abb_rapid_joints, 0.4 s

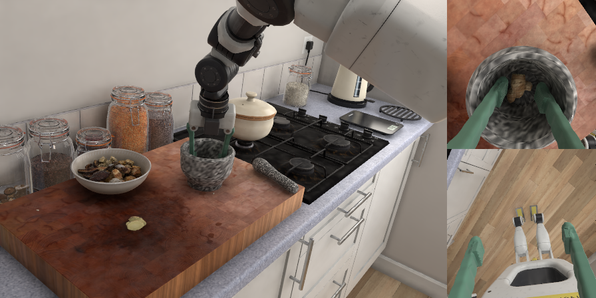R joints 170 1 -90 95 -84 56 -173, 355 19 461, 0 0 -100, 0 -100 0, 124. L joints -25 126 16 84 -41 22 113, 586 628 111, 21 -2 -98, -8 -100 0, 44. Torso joints 494. Camera -335 744 571, 90 -15 -41, -12 -99 11
T_ROB_R: MoveAbsJ [169.7,1.2,-89.9,95.3,-83.7,55.6,-172.6], vmax, fine, tool0;
T_ROB_R: g_MoveTo 124.0;
T_ROB_L: MoveAbsJ [-24.6,125.6,15.8,83.7,-41.3,22.1,113.1], vmax, fine, tool0;
T_ROB_L: g_MoveTo 44.0;
Set_torso [494.0];

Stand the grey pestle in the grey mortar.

T_ROB_R: MoveAbsJ [169.7,1.3,-89.8,95.5,-83.7,55.6,-172.4], vmax, fine, tool0;
T_ROB_L: MoveAbsJ [-21.6,124.7,15.2,85.3,-42.3,21.4,112.8], vmax, fine, tool0;
T_ROB_L: g_MoveTo 51.6;
